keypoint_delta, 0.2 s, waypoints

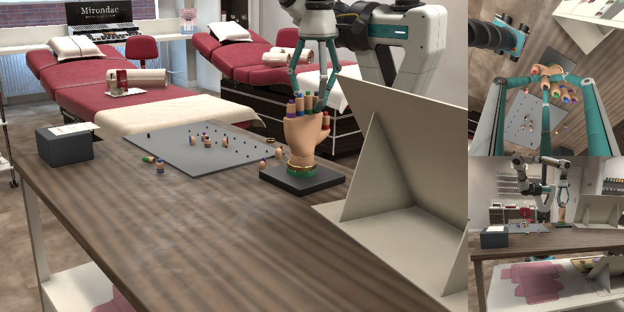R 174 256 1061, 0 100 1, -82 1 -57, 20, tips 0 -18 198, 15 8 198, -13 7 198. Base. Camera 1285, -1 33 94, 100 2 0

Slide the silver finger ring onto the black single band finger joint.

R500503500487500492511500509t500507498i491494497m507495498 B500500500
